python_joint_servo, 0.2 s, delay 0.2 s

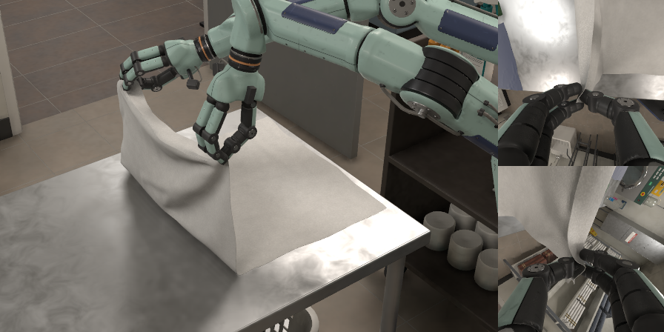R joints -2 65 7 45 -22 8 -40, 1032 -121 273, 89 24 -39, 20 56 80, 0, tips 0 -9 174, 15 6 173, -15 7 174. L joints 0 48 34 59 153 -104 -71, 756 187 311, 21 21 -96, -68 -67 -30, 0, tips 0 8 174, 15 -7 174, -15 -5 173. Torso joints 585. Camera 483 1478 1191, 14 -81 -57, -99 -17 0
right.servo_j([-0.038, 1.137, 0.122, 0.779, -0.377, 0.147, -0.694])
right.gripper.move(0.000)
right.move_thumb(0.000, -0.009, 0.174)
right.move_index(0.015, 0.006, 0.173)
right.move_middle(-0.015, 0.007, 0.174)
left.servo_j([-0.002, 0.839, 0.595, 1.023, 2.673, -1.807, -1.248])
left.gripper.move(0.000)
left.move_thumb(0.000, 0.008, 0.174)
left.move_index(0.015, -0.007, 0.174)
left.move_middle(-0.015, -0.005, 0.173)
torso.move(0.585)

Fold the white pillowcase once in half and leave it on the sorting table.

right.move_thumb(0.000, 0.000, 0.170)
right.move_index(0.015, -0.002, 0.169)
right.move_middle(-0.015, -0.002, 0.169)
left.move_thumb(0.000, -0.001, 0.170)
left.move_index(0.015, 0.002, 0.169)
left.move_middle(-0.015, 0.001, 0.170)
